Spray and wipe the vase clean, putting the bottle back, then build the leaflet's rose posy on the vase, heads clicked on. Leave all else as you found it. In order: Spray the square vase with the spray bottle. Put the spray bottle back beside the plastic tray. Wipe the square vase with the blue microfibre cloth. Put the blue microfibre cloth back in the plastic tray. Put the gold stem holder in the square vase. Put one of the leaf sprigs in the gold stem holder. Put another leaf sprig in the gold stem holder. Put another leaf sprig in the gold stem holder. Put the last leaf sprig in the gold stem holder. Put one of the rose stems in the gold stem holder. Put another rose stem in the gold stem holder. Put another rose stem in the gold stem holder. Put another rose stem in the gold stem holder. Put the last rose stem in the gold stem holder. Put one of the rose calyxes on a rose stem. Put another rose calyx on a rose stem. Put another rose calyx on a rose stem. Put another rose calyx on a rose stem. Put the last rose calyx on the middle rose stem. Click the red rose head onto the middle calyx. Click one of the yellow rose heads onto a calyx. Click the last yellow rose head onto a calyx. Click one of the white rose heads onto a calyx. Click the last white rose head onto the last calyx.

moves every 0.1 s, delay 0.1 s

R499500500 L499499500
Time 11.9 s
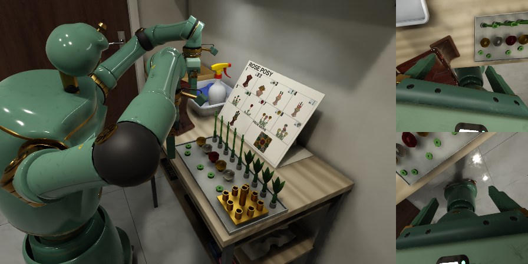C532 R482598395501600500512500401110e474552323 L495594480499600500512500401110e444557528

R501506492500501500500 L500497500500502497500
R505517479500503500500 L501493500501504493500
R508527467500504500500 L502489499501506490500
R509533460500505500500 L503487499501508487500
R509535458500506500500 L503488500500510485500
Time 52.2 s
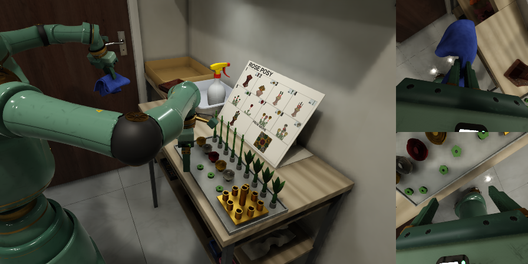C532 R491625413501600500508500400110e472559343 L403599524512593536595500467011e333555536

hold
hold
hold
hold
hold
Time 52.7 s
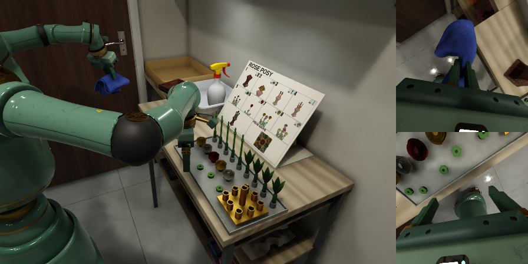C532 R491625413501600500508500400110e472559343 L403599524512593536595500467011e333555536

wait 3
R496490513 L511502489504502498500
R493479528 L523505477508505497500
R492471539500496498500 L533506468512507495500
R491469543500492496484 L537504465514509494500
R490466546501489495500 L537502463515510492500e547506481
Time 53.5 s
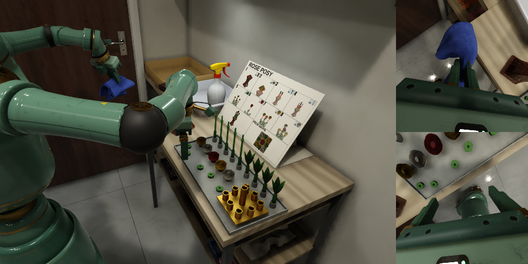C532 R489617423502600500510500400110e474557351 L412601516518588544592500462011e343556534

R491466546502486494500 L536501464515510491500e544509479
R491466546502484493500 L535501466515510491500
R491466546503483492500 L535501467514510491500
R492467547504483492500 L536501466514511490500
R492468548504483492500 L538502466514511489500
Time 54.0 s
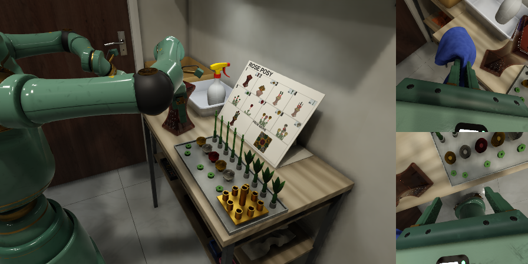C532 R484600447513599505535500406094e475547372 L431602498539569561584500446011e367559522

R493470550504483492500 L540503466513511489500
R493473552505483493500 L542504466513511489500
R493476554505484494500 L538504469511510490500
R493479554505486494500 L531504474508508492500
R494483553504490496500 L517502485
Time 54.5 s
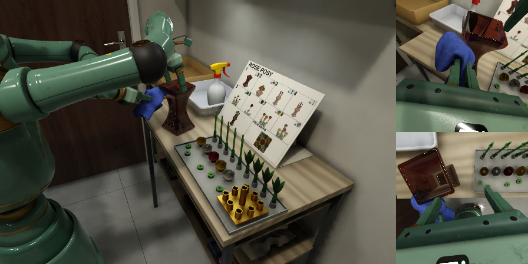C532 R480583477523596518564500423094e468538397 L454604480562543565573500431011e384567503

R495487548503493497500
R496494534 L500500499500501500500
R498501518502499499500
R500503506
L500499500500501500500
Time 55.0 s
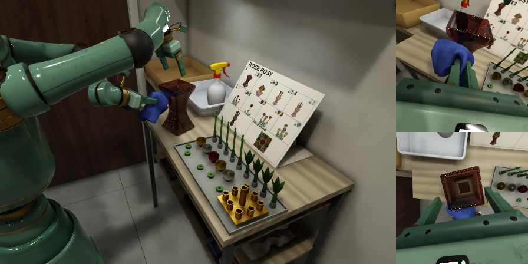C532 R478580495524594523570499429094e460537410 L457605478565541565571500429011e385567502

hold
hold
hold
L500500499
hold
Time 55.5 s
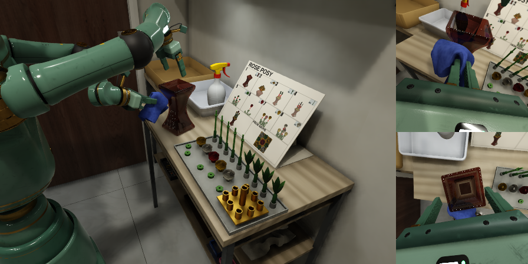C532 R478580495524594524570500429094e460538410 L457605478565541564570500429011e385567502

L500500499
L500500499
R500499499
hold
hold
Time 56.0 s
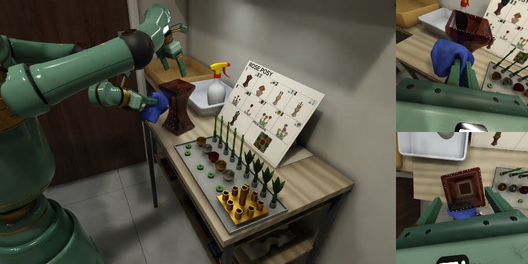C532 R478580495524594524570500429094e460538410 L457605477565541564570500429011e385567502

R499499500
R501506501
R504520503
R505527503500501500500
R504524503
R502517501e501514502 L504497506
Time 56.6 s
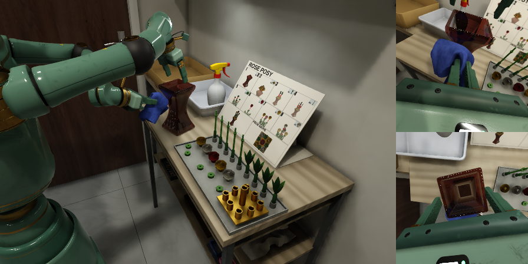C532 R480588496524594524570500428094e460542411 L457605477565541564570500429011e385567502

R500513500 L512494519
R499510500 L519493525
L521494522500501500500e499486505
L521495508e505489496
L523496492e511496484
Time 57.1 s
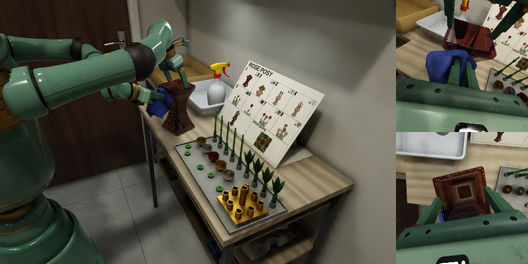C532 R480593497525594524570500428094e461546411 L465603486565541564570500429011e384563504

R500503499 L521503487501501499500e512503481
L516513495e507507487
L505517508e499507500
L492510520e490502515
L489510521499501500500
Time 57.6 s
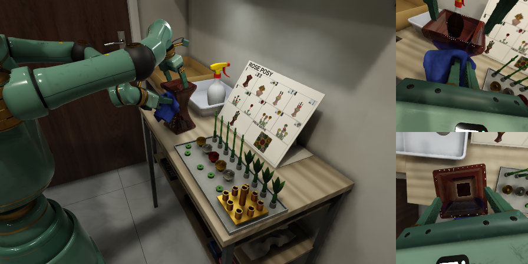C532 R480593497525594524570500428093e461546411 L471608485565541564570500429011e388564498

L497517513499500501500
L507522501498500502500
L514518490497500503500
L511515492496501504500
L500515503495501505500e499499502
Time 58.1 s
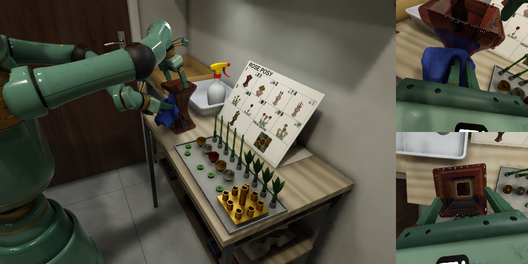C532 R480593497525594524570500428094e461546411 L472616487564545562570500429011e387567499

L492518510494501507500
L491523510492500508500
L499522500493500507500
L510515488495500505500
L511511485496500504500
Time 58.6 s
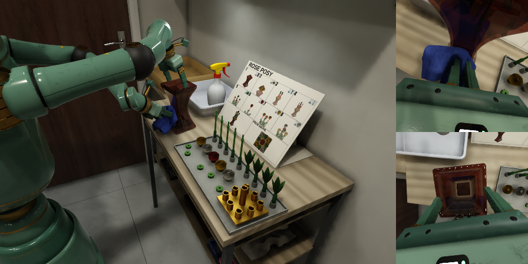C532 R480593497525594524570499428094e461546411 L471626489558559556570500429011e385569500

L501514494495501505500
L490516506495501505500e495501509
L482514515496501504500
L487511510497500503500
L499511496497500503500
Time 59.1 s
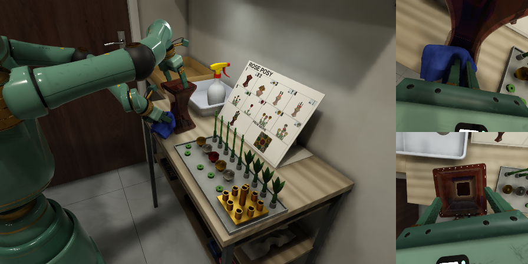C532 R480593497525594524570499428094e461546411 L468633489553567551570500428011e385571500

L510511484498500503500
L515510479
L509509486
L495509501
L486507513e491499517
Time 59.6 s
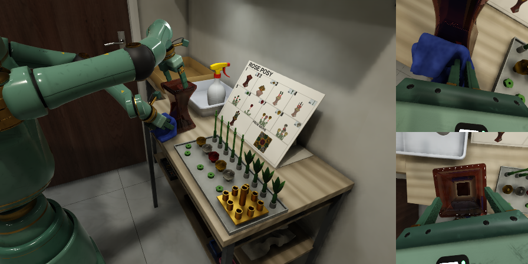C532 R480593497525594524570500428094e461546411 L471638482551570550570501428011e388575493

L484504517e490496520
L492499508
L503495493
L499486486499499501500
L480475489498497501500
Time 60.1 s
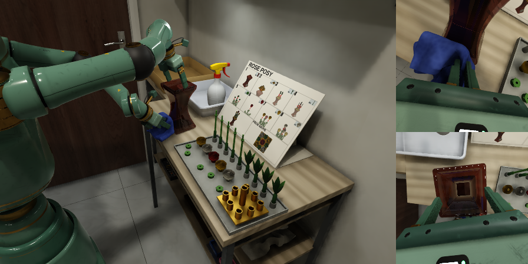C532 R480593497525594524570499428094e461546411 L468638484551571550570500428011e386574498

L465468502496492502500e490480524
L459468519494487504500e486476529
L459469529493484506500
L459470532493482507500
L461471530493483506500
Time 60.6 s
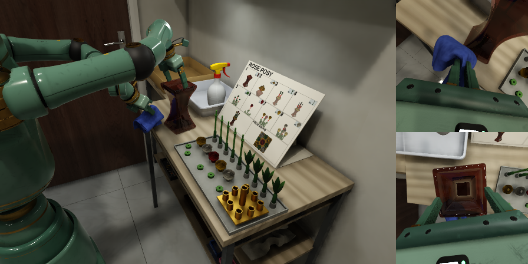C532 R480593497525594524570500428094e461546411 L449622490537578551582498443011e380564510

L466475526494485505500
L475482519496489504500
L488491509498493503500
L497498503499497501500
hold
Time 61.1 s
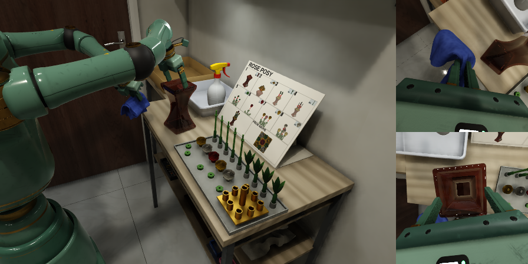C532 R480593497525594524570499428094e461546411 L436613499522584550591500459011e371555519

hold
hold
hold
L500499500500499500500
hold
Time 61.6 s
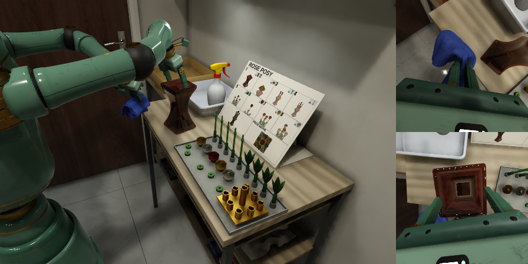C532 R480593497525594524570499428094e461546411 L436613499522584550591500459011e371555519

hold
L500500499
hold
hold
hold
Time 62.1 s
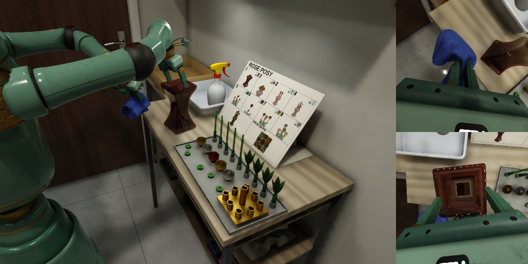C532 R480593497525594524570499428094e461546411 L436613499522584550592500460011e371554519

hold
hold
hold
hold
hold
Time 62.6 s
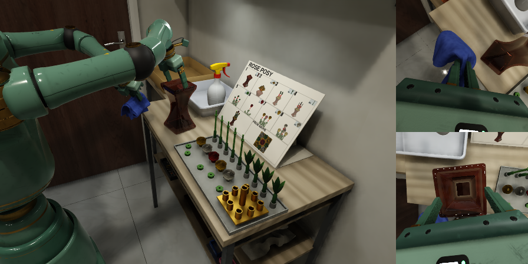C532 R480593497525594524570499428094e461546411 L436613499522584550592500460011e371554519

hold
hold
hold
hold
hold
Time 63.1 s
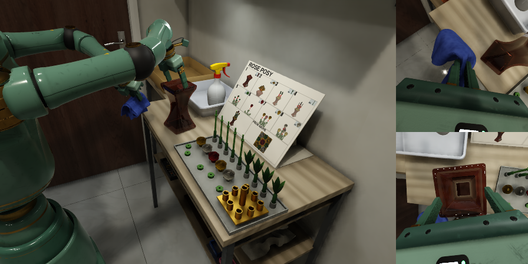C532 R480593497525594524570499428094e461546411 L436613499522584550592500460011e371554519

L509507498502505499500
L519514497504510498500
L526519495505514496500
L529521494505516495500
L530523493506518495500
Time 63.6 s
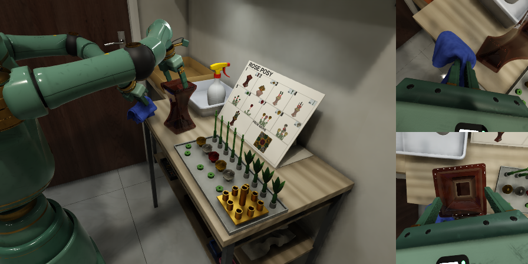C532 R480593497525594524570499428094e461546411 L445619498532580550584499446011e373560517

L530524493506518495500
L530523492506518495500
L529522493505518495500
L527521497504514496500
L523519501502509497500
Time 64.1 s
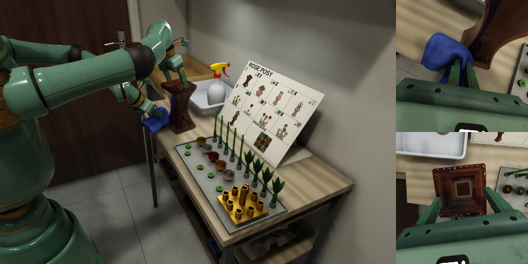C532 R480593497525594524570499428094e461546411 L460632495552573545565500424011e376571512

L521514495501505498500e509506487
L519510488e513504483
L513509489
L503511496
L492509510
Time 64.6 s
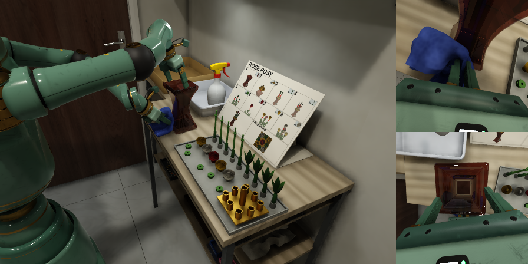C532 R480593496526594524570499428094e461546411 L468638491556571543560500420011e380575505

L487507518
L494507509
L504509494
L508507487
L507503491
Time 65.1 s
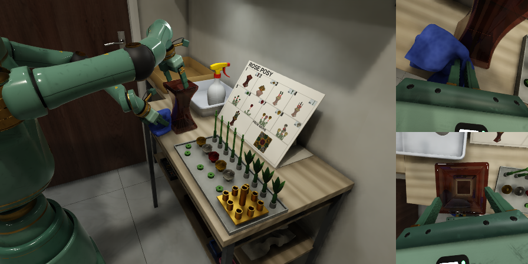C532 R480593496526594524570499428094e461546411 L466640492556570543561501420011e379577506

L498498502e498495505
L487492511e490490517
L477480507499498501500e487486521
L471469497498494502500e489484518
L471468498497489503500e493484513
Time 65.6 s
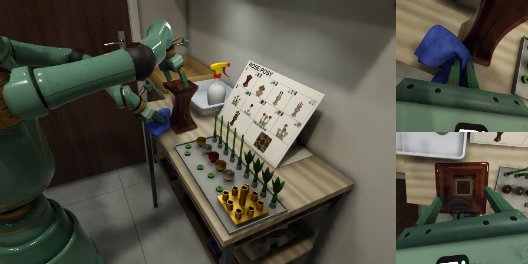C532 R480593496525594523569499428094e461546411 L458633493554572543563499422011e375572513

L473474505495485504500e495485509
L475477510495483505500
L475476511495482505500
L474477510494481505500
L474478510494482505500
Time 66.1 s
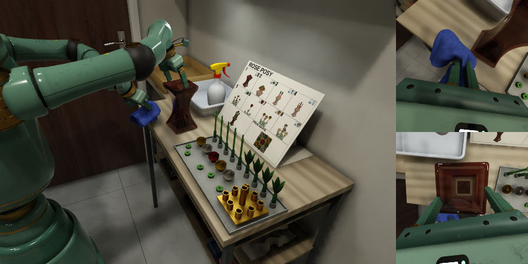C532 R480593496525594523569499428094e461546411 L446621496538579549580498441011e373566516

L477480509495484505500
L481484507496486504500
L489490504498491503500
hold
hold
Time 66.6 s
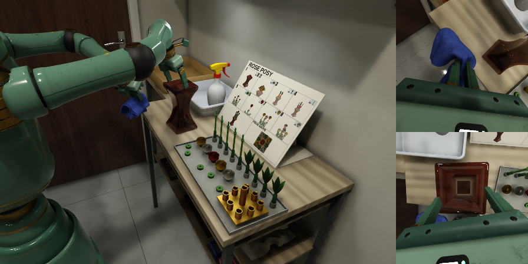C532 R480593496525594523569499428094e461546411 L436613499522584550591500460011e371557519

hold
hold
hold
L500500501
hold
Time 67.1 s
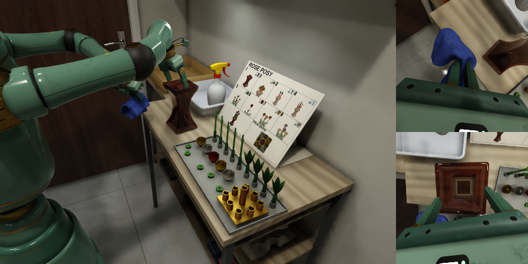C532 R480593496525594523569499428094e461546411 L436613499522584550592500460011e371557519

hold
hold
hold
hold
L500499501
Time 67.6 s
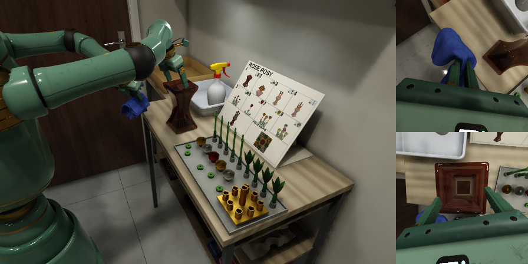C532 R480593496525594523569499428094e461546411 L436613499522584550592500460011e371557519

hold
hold
hold
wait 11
R500491500 L494498510
R500480500 L487497521
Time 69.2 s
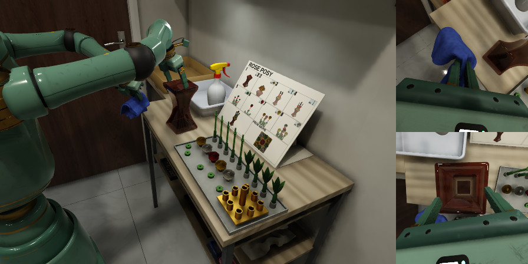C532 R480593496525594523569499428094e461546411 L436613500522584550592500460011e371557519

R500478497 L481494531
R499485491 L478493536
R503491477500501500500 L477493538
R507493463500502500500 L477494538
R508494453500506500500 L481494531
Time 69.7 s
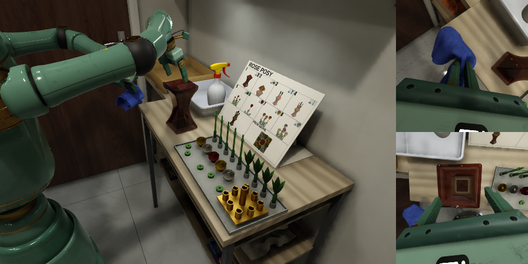C532 R481585492525594524569500428094e463541407 L427610515522584550591500460011e356556529

R508493448500510501500 L485495523
R508493446499513501500e516498454 L492497512
R509492445499514500500
R509493446499514500500 L500500501
R508491446499515501500
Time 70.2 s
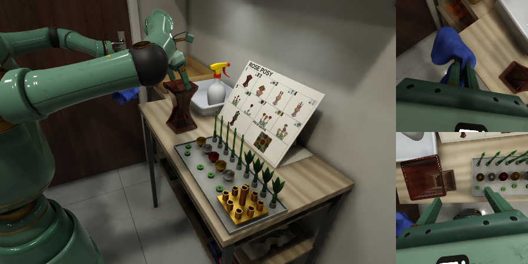C532 R485582466529594520555500417094e473539383 L421609526522584550592500460011e346556533

R507491445499516501500
R507491446499515500500
R508493446499515500500
R509493446499514501500
R511494446499513501500
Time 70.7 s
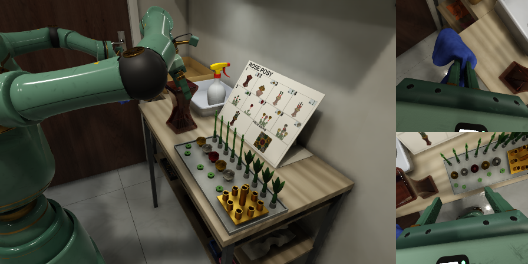C532 R490578438533594511532500405094e474536360 L421609526522584550592500460011e346556533

R511496448499512500500
R511499455
R510500466500503500500
R506500480
hold
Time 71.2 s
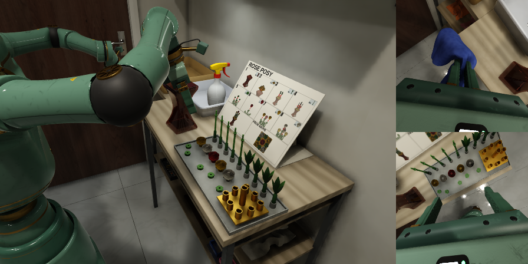C532 R496576413534594506516501401094e469538338 L421609526522584550592500460011e346556533

hold
R499500500499500500500
hold
hold
B501500500
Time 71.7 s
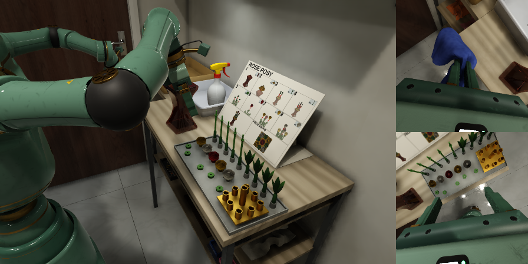C532 R496576412534594506516500401094e469538338 L421609526522584550592500460011e346556533

B503501499
B506502498
B509502497
B511503496
B514504495
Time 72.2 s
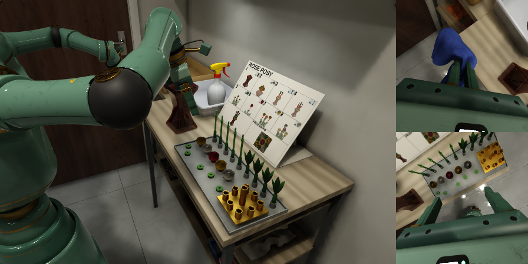C532 R497576413534594505516500401094e470538339 L423609527522584550591500459011e348556535

L499499500 B516504494
B518504494
B520505493
B521506493
B523506492
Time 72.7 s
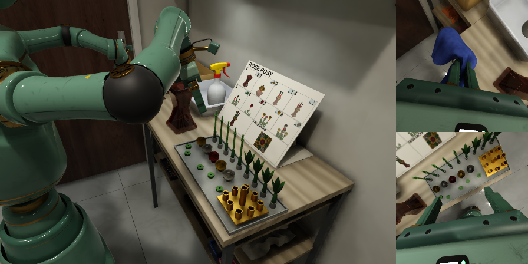C532 R503576417534594505513500401094e475538344 L431608533523584549590500457011e357556542

B524506491
B525506491
B526507491
B527507491
B527507491
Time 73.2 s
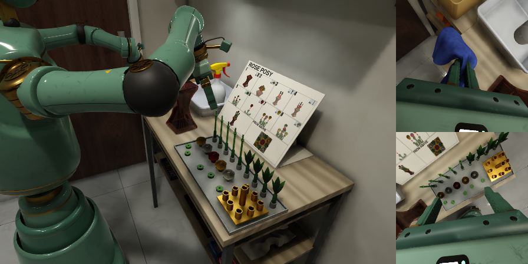C532 R512576422534594504510500401094e481538350 L443608540524584549589500455011e369556552

B527507491
B527507490
B527507490
B526507491
B524506492
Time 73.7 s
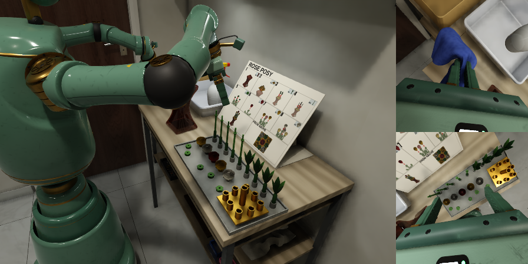C532 R521576428534594502507500400094e488538357 L457608549526584548588500452011e383556563

B523506492
B522506492
B520505493
B518504494
B516504494
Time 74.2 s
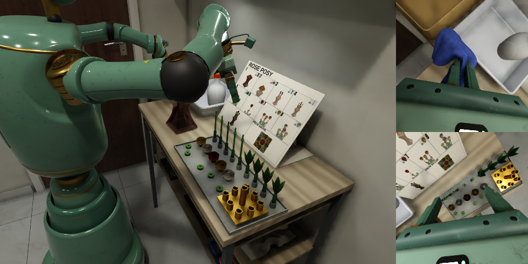C532 R529576434534594501504500400094e494538363 L468609556527584547586500449011e395556572

B514504495
B512503496
B510503497
B507502498
R499499500 B504501499
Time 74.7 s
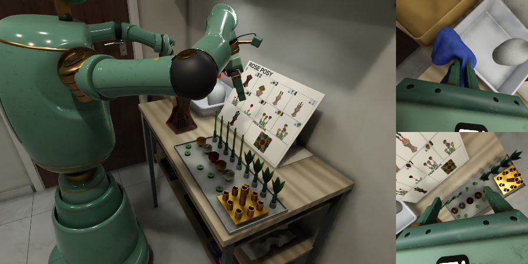C532 R534576436534594501502500400094e497538367 L475609559528584547585500448011e403556577

hold
hold
hold
hold
hold
hold
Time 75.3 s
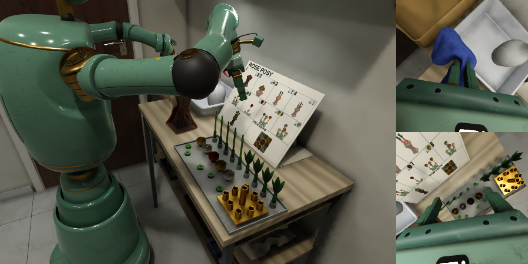C532 R535576437534594501502500400094e498538367 L476609560528584547585500448011e404556578

hold
hold
L511502505499504501500
L524505511498509502500
L531506516496514502500
L532505518496517502500
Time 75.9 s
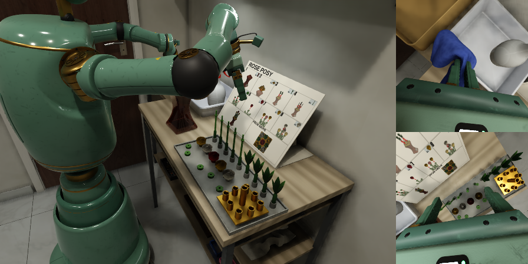C532 R535576437534594501502500400094e498538367 L481610562529585544582501443011e405558577

L532504519496518503500
L531505519497518503500
L530509518497518503500
L530512517497518503500
L529515515497517503500
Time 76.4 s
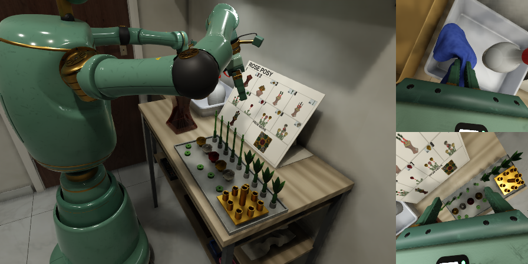C532 R535576437534594501502500400094e498538367 L498613572534590527561501421011e409563574

L528516514498515503500
L521514509499510502500
L512514505500506501500
L504518502
L501525500
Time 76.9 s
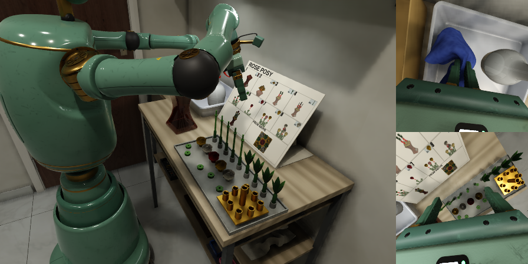C532 R535576437534594501502500400094e498538367 L510622578534593516543500410011e419567566

L500529499
L500531499
L499532500
L499530500500501500540
L500518500500501500540
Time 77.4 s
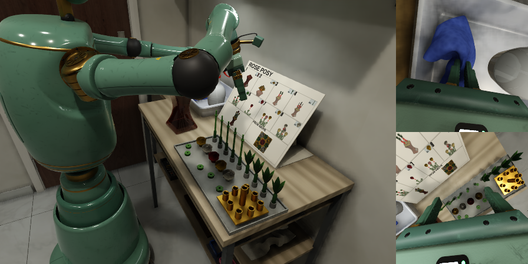C532 R535576437534594501502500400094e498538367 L510637579534593516542500409011e420575562

L499506500500500500540
L499500499500500499524
L499500500
L500500500500500500500
hold
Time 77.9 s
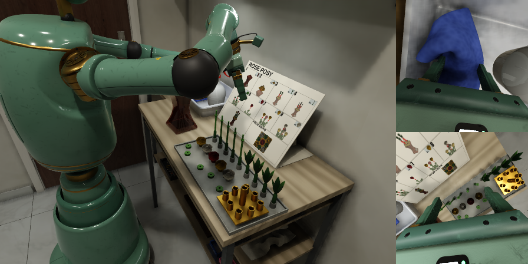C532 R535576437534594501502500400094e498538367 L510642579535592516541500409070e420577561

hold
hold
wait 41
L499497500
L499483500
L499466500e496482511
